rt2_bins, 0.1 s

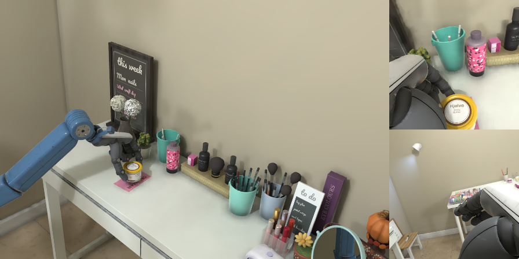R 630 25 263, 42 72 -55, 91 -30 30, 136, tips 21 -15 175, 30 148 177, 6 149 178, -18 150 173, -40 147 146. L 478 869 52, 41 12 -90, 29 -96 0, 54, tips 22 -14 176, 21 -118 178, 9 -62 105, -14 -57 93, -31 -55 84. Camera 1374 87 883, -54 69 -48, 76 65 8

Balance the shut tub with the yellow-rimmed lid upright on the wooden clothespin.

0 128 128 128 128 128 128 0 128 128 128 128 128 128 128 128 128 128 128 128 128 128 128 128 128 135 128 128 128 147 128 130 128 129 125 128 128 128 128 128 128 128 128 128 128
